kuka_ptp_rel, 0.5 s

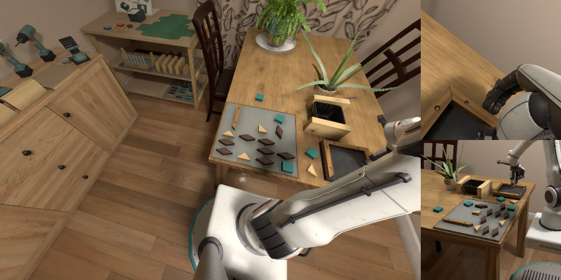R joints 44 18 111 -61 38 73, 438 -476 44, 0 -1 -100, 4 -100 1, 34, tips 21 39 177, 34 93 178, 10 94 178, -14 56 92, -30 55 84. Torso joints 377. Base. Camera 7 173 669, 50 14 -85, 27 -96 0

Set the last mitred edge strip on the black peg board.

PTP_REL {A1 -5.41, A2 -6.74, A3 2.64, A4 1.45, A5 7.16, A6 -2.34}
GRIP(31.2)
SET_thumb({thumb_x 0.3, thumb_y 3.2, thumb_z -0.5})
SET_middle({middle_x -1.0, middle_y -1.0, middle_z 0.0})
SET_little({little_x -0.4, little_y -0.3, little_z 1.1})
